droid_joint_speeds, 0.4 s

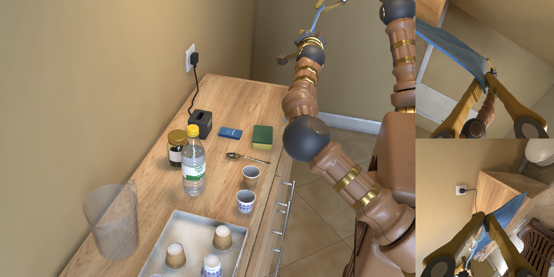R joints 160 34 -73 46 58 -97 15, 363 -671 320, 68 26 -68, -71 0 -71, 2. L joints 118 -14 94 73 91 13 -21, 365 -368 327, 11 -99 -13, 71 -1 71, 2. Torso joints 209. Camera 297 794 789, 25 -76 -60, -95 -32 0

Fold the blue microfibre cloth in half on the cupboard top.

[-0.02, 0.01, 0.02, 0.01, 0.00, 0.02, -0.01, 0.96, -0.02, 0.00, -0.02, 0.00, -0.01, -0.02, -0.01, 0.99, 0.000]
